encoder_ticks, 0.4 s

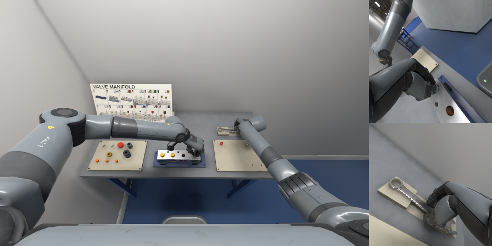R joints 23 28 -23 59 25 -38 18, 648 -351 16, -1 0 -100, 100 -4 -1, 26, tips 17 26 124, 25 68 125, 6 68 124, -13 40 67. L joints 64 36 -93 97 91 -33 -38, 447 -53 89, 1 0 -100, 18 98 0, 3, tips 17 -37 123, 24 -56 124, 6 -58 124, -14 -43 56. Torso joints 868. Base. Head 0 52. Camera 125 -1 752, 62 0 -78, 0 -100 0
2306,2367,1786,2717,2333,1614,2252,26,17,26,124,25,68,125,6,68,124,-13,40,67,2778,2460,995,3146,3085,1676,1617,3,17,-37,123,24,-56,124,6,-58,124,-14,-43,56,868,0,0,2048,2048,2635

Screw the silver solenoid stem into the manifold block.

2307,2367,1786,2715,2336,1616,2250,26,17,25,124,25,68,125,6,68,124,-13,40,66,2774,2301,1109,2896,3295,1299,1035,0,17,-48,119,24,-53,123,6,-54,122,-13,-43,56,868,0,0,2048,2049,2634
